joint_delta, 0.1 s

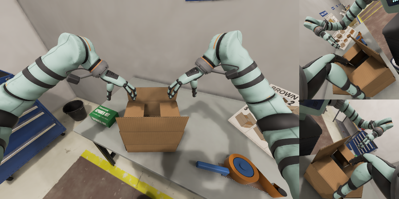R joints 72 48 -23 96 145 -123 12, 475 -134 309, 0 -1 -100, -5 100 -1, 81, tips 12 -11 103, 17 88 104, 3 89 105. L joints 79 58 -38 102 139 -100 7, 463 113 306, 0 0 -100, -5 100 0, 81, tips 12 10 103, 18 -89 104, 4 -90 105. Torso joints 232. Base. Head 0 33. Camera 157 0 565, 75 0 -66, 0 -100 0

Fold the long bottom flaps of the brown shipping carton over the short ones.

R514503497491510498504500t500500500i500502500m500500500 L517499498489514492506500t500500500i500499500m500500500 B500500500 E501500
